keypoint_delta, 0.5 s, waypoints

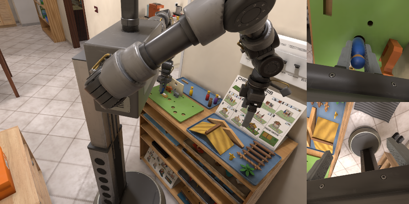R 363 452 556, 0 100 0, -34 0 -94, 110. L 99 807 1251, -12 99 -8, 79 14 60, 23. Base. Camera 862, 2 59 80, 100 -4 0

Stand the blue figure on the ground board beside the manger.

R500500500 L500504502483496487519503514 B500500500
